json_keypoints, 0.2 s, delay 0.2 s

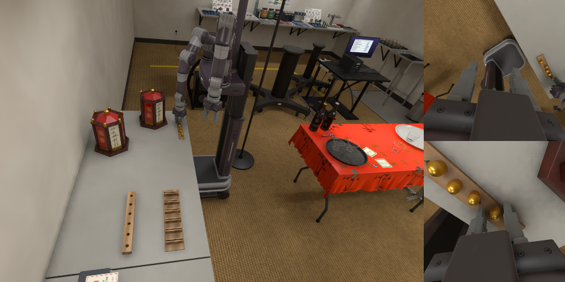R 283 23 26, 0 0 -100, 82 -58 0, 32. L 146 425 341, 0 0 -100, 70 -71 0, 56. Base. Camera 435 1521 1105, -22 -74 -63, -98 18 13
{"right": {"points": [282.5, 23.6, 145.8, 261.7, 38.4, 25.7, 303.9, 8.6, 25.8]}, "left": {"points": [145.8, 424.9, 460.7, 173.1, 397.9, 340.8, 119.5, 451.9, 340.6]}, "base": [0.0, 0.0, 0.000]}

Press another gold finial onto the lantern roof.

{"right": {"points": [282.8, 23.5, 145.5, 274.8, 29.0, 25.5, 291.2, 17.5, 25.6]}, "left": {"points": [145.6, 425.1, 460.7, 172.9, 398.0, 340.9, 119.3, 451.9, 340.6]}, "base": [0.1, 0.1, 0.000]}
